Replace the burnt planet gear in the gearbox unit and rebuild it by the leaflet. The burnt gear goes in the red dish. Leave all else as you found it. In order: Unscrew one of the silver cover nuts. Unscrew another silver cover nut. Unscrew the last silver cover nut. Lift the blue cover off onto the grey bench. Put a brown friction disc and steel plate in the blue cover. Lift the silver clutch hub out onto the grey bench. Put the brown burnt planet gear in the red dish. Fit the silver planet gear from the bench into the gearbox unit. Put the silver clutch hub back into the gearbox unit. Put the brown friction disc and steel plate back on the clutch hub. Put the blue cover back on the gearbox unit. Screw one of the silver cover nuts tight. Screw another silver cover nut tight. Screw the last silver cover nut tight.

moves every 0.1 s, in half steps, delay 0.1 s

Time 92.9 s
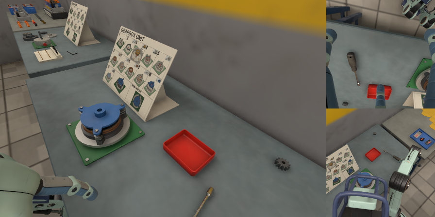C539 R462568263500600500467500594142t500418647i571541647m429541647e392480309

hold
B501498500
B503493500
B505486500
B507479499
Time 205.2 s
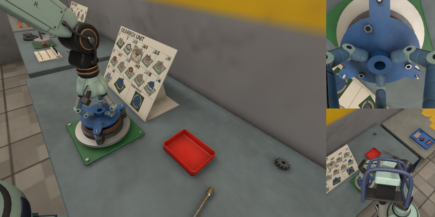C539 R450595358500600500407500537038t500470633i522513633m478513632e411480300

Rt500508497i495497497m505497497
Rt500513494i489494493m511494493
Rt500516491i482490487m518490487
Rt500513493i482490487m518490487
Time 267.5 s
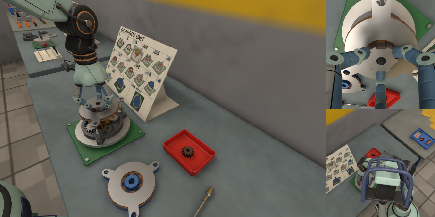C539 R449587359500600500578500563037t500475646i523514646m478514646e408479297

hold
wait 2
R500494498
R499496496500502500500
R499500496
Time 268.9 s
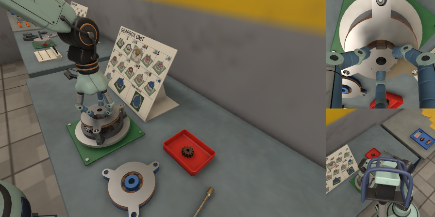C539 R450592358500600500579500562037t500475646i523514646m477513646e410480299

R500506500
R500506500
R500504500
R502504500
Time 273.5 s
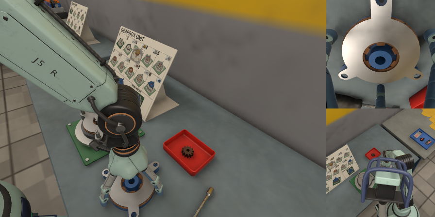C539 R483612306500600500575500566142t500419647i570540647m430541646e426485294

R500504500
hold
hold
Rt500505500i495497500m506497500
Rt500512500i490494500m511494500
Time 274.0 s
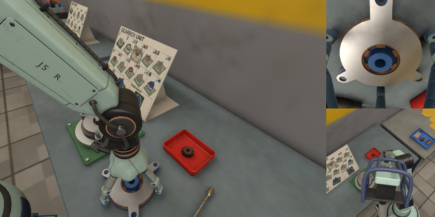C539 R483613306500600500575500566142t500419647i570540647m430541646e427485294

Ri490495500
Rt500502501i497499501m503498501
Rt500507502i491495503m510494503
Rt500515503i480488504m521487504
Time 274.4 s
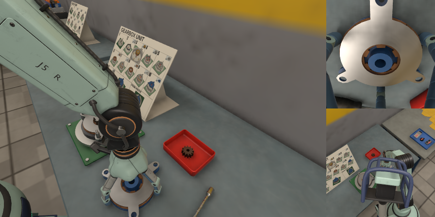C539 R483613306500600500575500566129t500427647i563536647m438536647e427485294

Rt500520503i474485503m526484503
Rt500519502
hold
Rm524486502
Ri476485502
R500500500
R500492498
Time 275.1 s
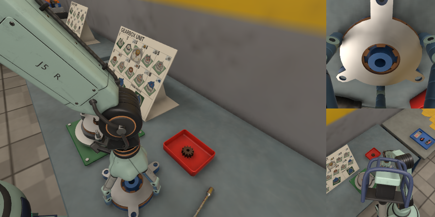C539 R483613306500600500575500566124t500429648i561535648m440535648e427485294

R500484498
R500478498
R500474500
R499458504
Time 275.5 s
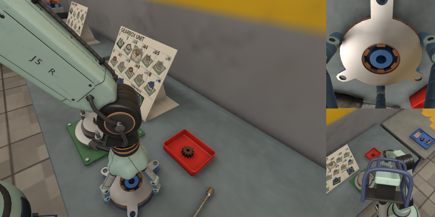C539 R483610305500600500575500566124t500429648i561535648m441534648e425484294

R494442509
R479428528
R463422550
R452428570500502500500t500519502i477484502
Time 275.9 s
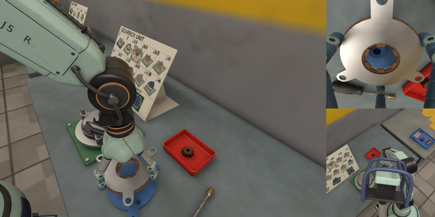C539 R480597310501600500575500566124t500429648i561535648m441534648e417481292

R449442583
R444456590500502502500
R441466593
R439478595502502502500
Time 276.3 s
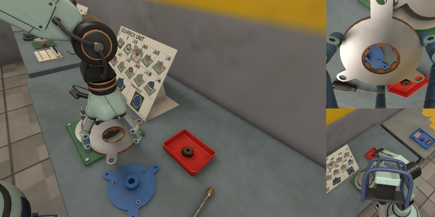C539 R469586328501600499576500564124t500429648i561535648m441534648e406478291

R437488596
R439498597
R442506593500502502500
R454518576
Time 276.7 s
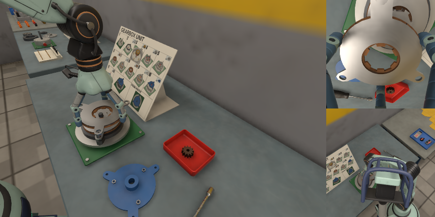C539 R457584346501600499577500564124t500429648i561535648m441534648e406478292

R466528555
R481530530
R494526509
R500522498502500500500
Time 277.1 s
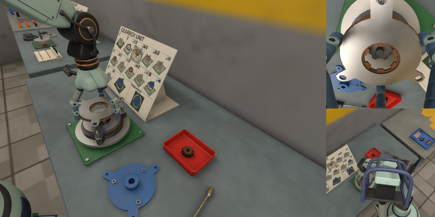C539 R450590359500600499578500563124t500429648i561535648m441534648e410480298

R501520496i476483502m522487501
R502518498
R500516498
R500508500
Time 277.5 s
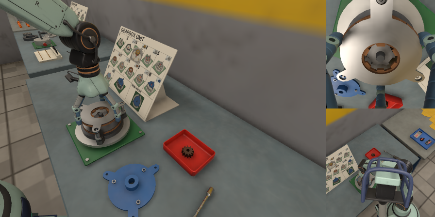C539 R450595358500600500578500563124t500429648i562534648m441534648e411480300

hold
hold
R500498498
R500500498500502500500
R500500498
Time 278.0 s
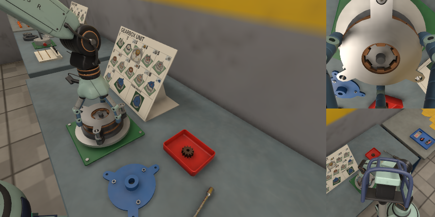C539 R450596358500600500578500563124t500429648i562534648m441534648e412481301

hold
hold
R500498500500498500500
R500500500500496500500
hold
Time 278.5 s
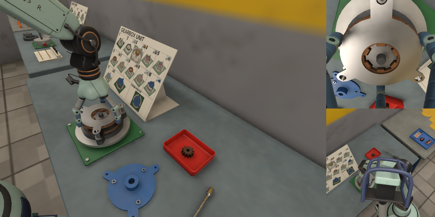C539 R450597358500600500578500563124t500429648i562534648m441534648e412481301

hold
hold
R502496502
Rt501520502m521486501
hold
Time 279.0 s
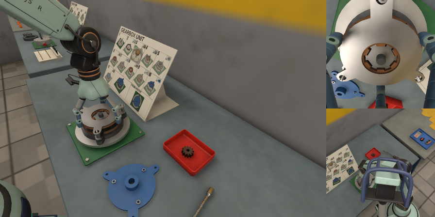C539 R450597358501600500577500564124t500429648i562534648m441534648e412481301

hold
hold
R500498498
R500500498
R500504498500502500500
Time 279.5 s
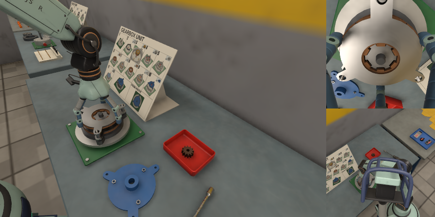C539 R450597358500600500577500564124t500429648i562534648m441534648e412481301

R500508498
R500510498
R500510498t501520502i477482502
R497510496
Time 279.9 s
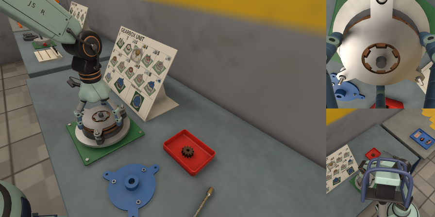C539 R450600358500600500578500563124t500429648i562534648m441534648e413481302

R497508496
R500504498
hold
R500498498
hold
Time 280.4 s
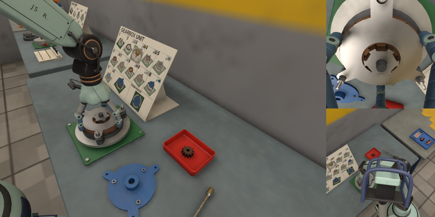C539 R450601357500600500578500563124t500429648i562534648m441534648e413482303

hold
Rt501520502i475483502m520486501
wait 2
R498502498t501516502i478485502m519487501
Rt501511503i484489504m511492503
Rt501503502i496498503m500499502
Rt500494500i505504500m491505500
Rt500490498i508506498m489506498
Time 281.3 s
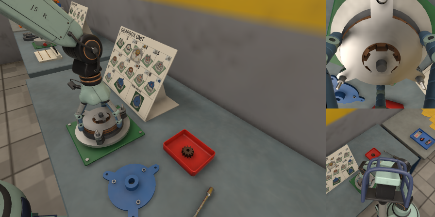C539 R450601357500600500578500563126t500428648i563535649m440535649e413482303

Rt500489498
Rt500495499m495503498
Rt500498499
hold
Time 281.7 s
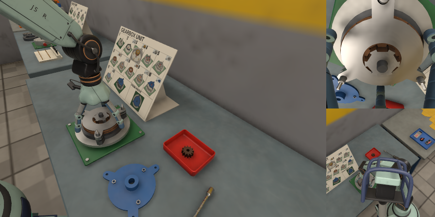C539 R450601357500600500578500563142t500418647i570540647m430541647e413482303

R500486498t500511500i491495500m509495500
R500460498t500513500i490495500m510494500
R501438494t500512500i490495499m509495499
R509436484t500508499i491495499m508495499
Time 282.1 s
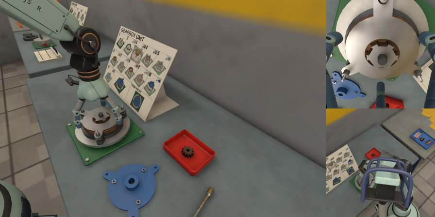C539 R450597357501600500578500563131t500427647i564536647m437537647e412481301

R524448465t500506500i491495500m509495500
R543466437t500505500i489494500m510494500
R559482415500498500500t500505500i489494500m511494500
R565500406t500507500i490494500m510494500
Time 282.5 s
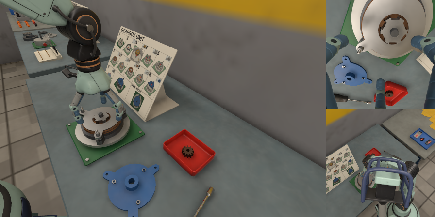C539 R456585347500600500577500563106t500436647i551530647m448530647e406478293

R567514402t500508500i490494500m510494500
R568522399t500508500i490494497m510494498
R565532402t500508500i490494494m510494495
R559548407t500508500i490494490m510494491
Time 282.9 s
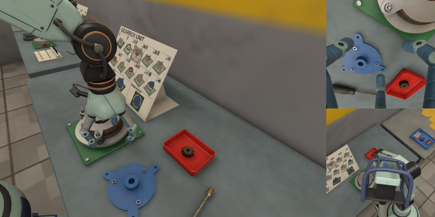C539 R471588325500600501577499564081t500445647i539523645m460523646e406478291

R555564414498498498500t500509500i495497494m506497494
R546578430t500512495i496497494m504498494
R533578447t500512492i498499497m503499496
R517560472t500511491i499500500m501499499
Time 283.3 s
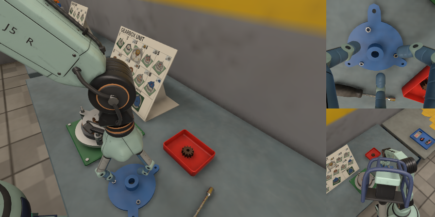C539 R480601310500600501576500565063t500455646i531518637m468518638e417481293

R506538489t500509498i491495496m509495496
Rt500498502i499500499m501499499
R500504500t500500499i500500499
Rt500500495
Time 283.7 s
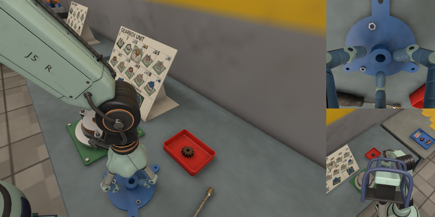C539 R483609306500600500576500565048t500465641i526515634m474515635e424484294

hold
R500506500m499501500
R500518500
R502526500
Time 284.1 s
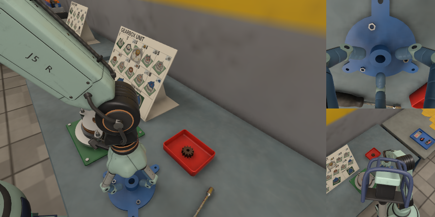C539 R483610306501600500576500565051t500466635i529517635m471517635e424484294

R502524500
R500516500
R500508500
hold
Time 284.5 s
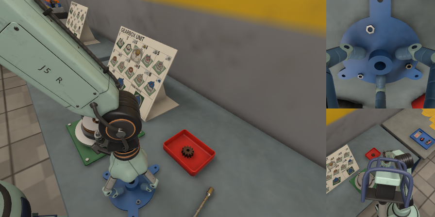C539 R483615306501600500576500565051t500466635i529517635m471517635e428486295

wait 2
Rt500505498i496498498m504498498
hold
Rt500504498m504498498
Ri498498499m502498499
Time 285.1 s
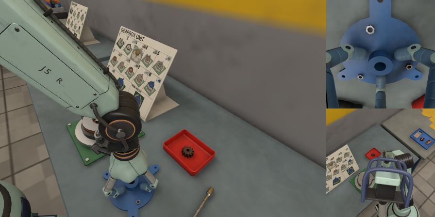C539 R483615306501600500576500565046t500470634i527516634m473516634e428486295

Ri495497499m505497499
hold
Rt500496501i495497500m505497500
Ri496497500m504497500
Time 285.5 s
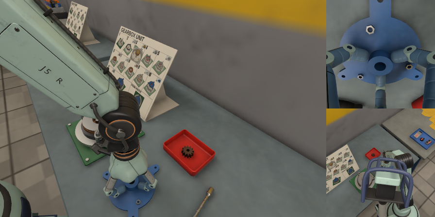C539 R483615306501600500576500565037t500471633i522513633m478513632e428486295

Ri500499500m502499500
Rt500507497i496498497m504498497
Rt500513495i489494493m510494493
Rt500517492i483491488m517491488
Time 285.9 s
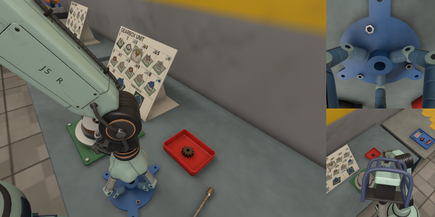C539 R483615306501600500576500565035t500471632i521511632m480511632e428486295

Rt500514493i481490487m518490487
R500498500
R500492500
R498482500
R497466505m518490487
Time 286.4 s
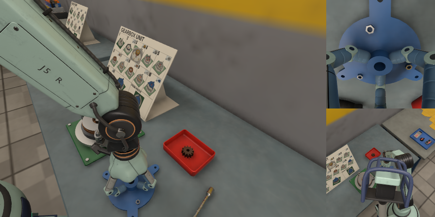C539 R483614306501600500576500565031t500474632i520511632m480511632e428486294

R494444509
R486428521
R473414540500502500500
R462416556
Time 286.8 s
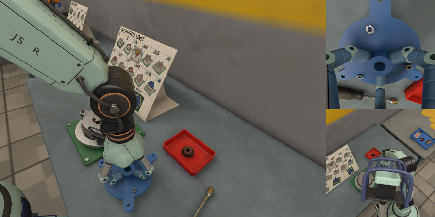C539 R480602309501600500577499564031t500474632i520511632m480511632e419482293

R455426572500502502500
R451444583
R446460590
R442474593
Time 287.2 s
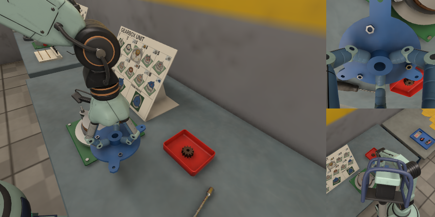C539 R470587325501600500577500563031t500474632i520511632m480511632e407478291

R442486593
R441494593502502502500
R441502593m519491487
R445512586
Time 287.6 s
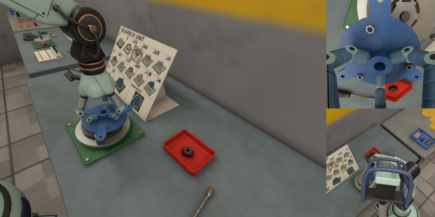C539 R460585343501600499578500563031t500474632i520511632m480511632e406478292

R460520565
R475522539502502500500
R486522521
R491518508
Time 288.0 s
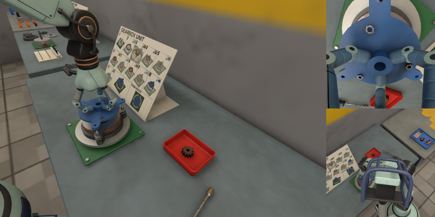C539 R450589357501600500578499562031t500475631i520511632m480511632e409479297

R496508503500500502500
hold
hold
Ri481491486m519492487
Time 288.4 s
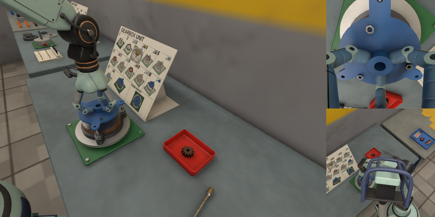C539 R450591358500600500578500562031t500475631i520511632m480511632e410480299

hold
R500502500500498500500
R500506500
R500508500
R502508500
R502510498
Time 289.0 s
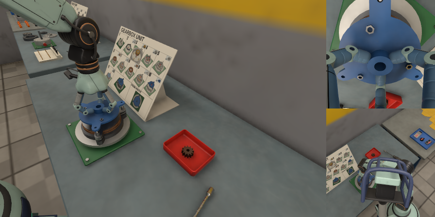C539 R450592358500600500578500563031t500475631i520511632m480511632e410480299

R500510498
R498510498
R498510500
R500508500
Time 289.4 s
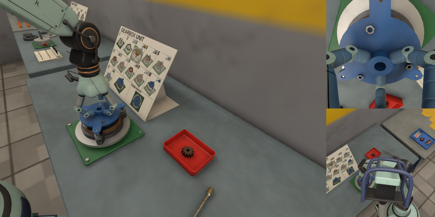C539 R450594358500600500578500563031t500475631i520511632m480511632e411480300

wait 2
R500502500t500508496i486494492m513495493
Rt500502499i496498498m504499498
Rt500498500i501501500m499501500
Rt500496500i503502500m497502500
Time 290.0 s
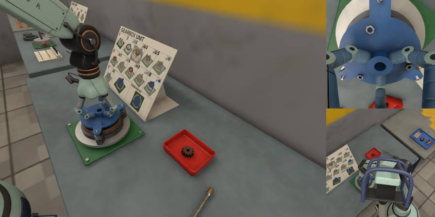C539 R450596358500600500578500563032t500475632i520512632m480512632e411481301

Rt500493501i507504500m494504500
Rt500494501i507504500m493504500
Rt500497501m495503501
Ri502501500
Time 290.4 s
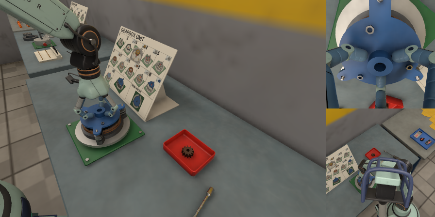C539 R450596358500600500578500563044t500468632i525515632m475515632e412481301

R500494500t500501500m499500501
R500480500
R496466501500488500500
R490460500500452500500
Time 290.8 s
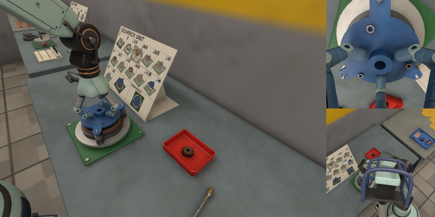C539 R450594358500600500578500563048t500468633i527516632m473516633e411480300

R480462502500422500500
R468474502500412500500
R458486504500408500500
R456500506500406500500
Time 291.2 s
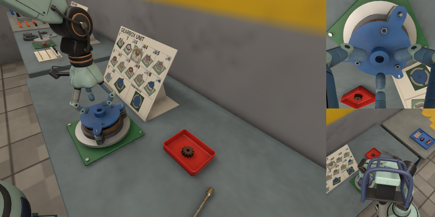C539 R446587358501600500539499592048t500468633i527516632m472516633e407478295

R461512508500410500500
R472520503500422502500
R484520501498440502500
R492512500500466500500
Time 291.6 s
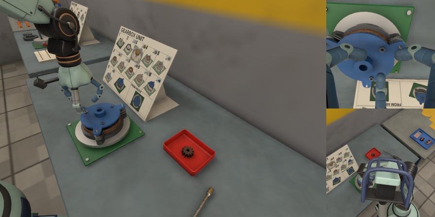C539 R438589360500600501475499597048t500468633i527516632m472516633e406478294

hold
hold
hold
R502514502500500500500t500508500i493496501m507496500
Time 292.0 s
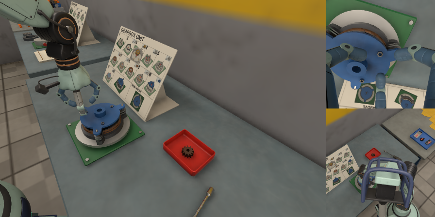C539 R437590360500600501460499592048t500468633i527516632m472516633e406478295

R504528499500498500500t500511500i490494501m510494500
R502528500i490494500m511494500
R500520500t500504500i495497500m505497500
R500512498t500503500i496498499m504498499
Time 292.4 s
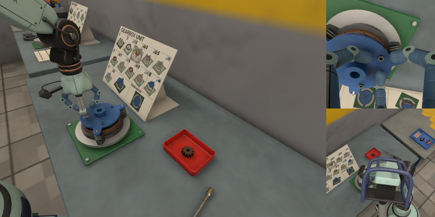C539 R437594360500600501460500591033t500476633i521512633m479512633e407479297

hold
R500500500t500503500i498499500
Rt500500499i498498499m503498499
Rt500503500i496498500m504498500
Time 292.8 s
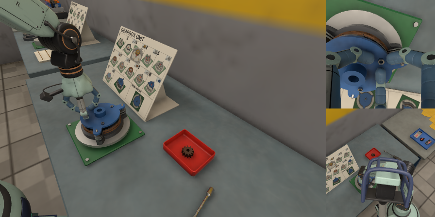C539 R437596360500600501460499592022t500480633i516509632m484510632e408479298

Rt500504500i496498500m504498500
Ri496498501m504498501
Rt500504500i496498500m504498500
Rt500504500i496497500m504497500
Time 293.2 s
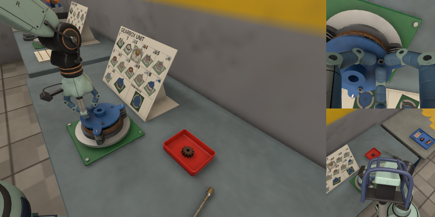C539 R437596360500600501460499592014t500484632i513507633m488507632e408479298

Rt500504500i495497500m504497500
Rt500504500m504497500
Rt500504500i495498500m504498500
Rt500500499i499499499m501499499
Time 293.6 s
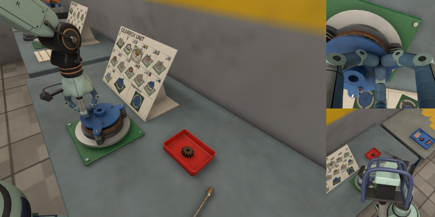C539 R437596360500600501460499592005t500488633i508505633m492505633e408479298

Rt500502497i496498496m504498496
R500500500t500503497i495497495m505497495
R500492500500494500500
R498484500500484500500
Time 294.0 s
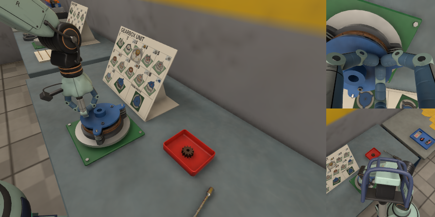C539 R437596360500600501460499592005t500488632i508504633m492504633e408479298

R496482503500454500500
R493486507500424500500
R490492510500410500500
R488496512500408500500
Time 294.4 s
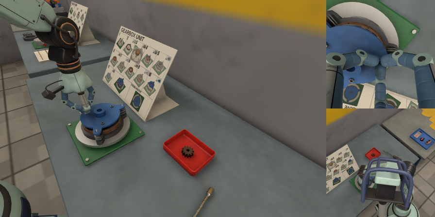C539 R436593360500600501432500573005t500488632i508504633m492504633e407479296

R488496512500408500500
R488498511500406500500
R489500508500408500500
R489500508500408500500
